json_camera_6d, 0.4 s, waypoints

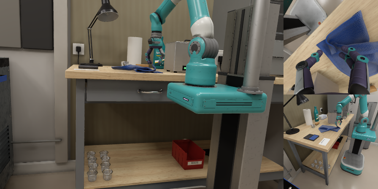R 72 -181 1200, -5 99 16, -91 -11 39, 41, tips 0 -27 122, 10 31 123, -10 26 123. Camera 976, 5 -98 -16
{"arm": {"position": [0.072, -0.181, 1.200], "rotation": [-0.402, 0.129, -0.907, -0.914, -0.114, 0.389], "gripper": 0.041, "thumb": [0.000, -0.027, 0.122], "index": [0.010, 0.031, 0.123], "middle": [-0.010, 0.026, 0.123]}}

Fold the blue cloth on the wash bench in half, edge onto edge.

{"arm": {"position": [0.023, -0.198, 1.227], "rotation": [0.045, 0.167, -0.985, -0.998, -0.044, -0.053], "gripper": 0.040, "thumb": [0.000, -0.027, 0.122], "index": [0.010, 0.026, 0.123], "middle": [-0.010, 0.026, 0.124]}}
